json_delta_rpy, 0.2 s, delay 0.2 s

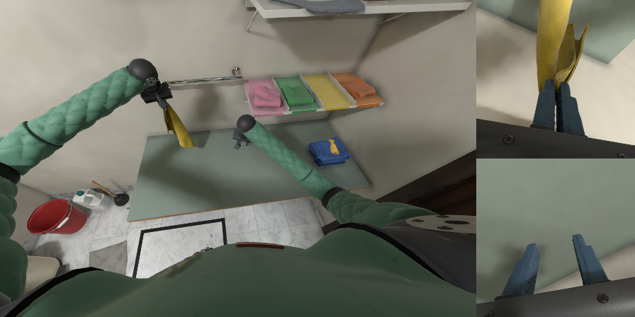R 719 -125 914, 31 0 -95, 33 94 11, 40. L 815 236 1137, 42 5 -91, -18 98 -3, 4. Base. Head -9 54. Camera 136 -9 1602, 57 -9 -82, -15 -99 0

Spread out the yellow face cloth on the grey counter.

{"left": {"position": {"x": 1.1, "y": 1.0, "z": -15.7}, "rotation": {"roll": -1.0, "pitch": -0.1, "yaw": -0.5}, "grip": 0.03}}
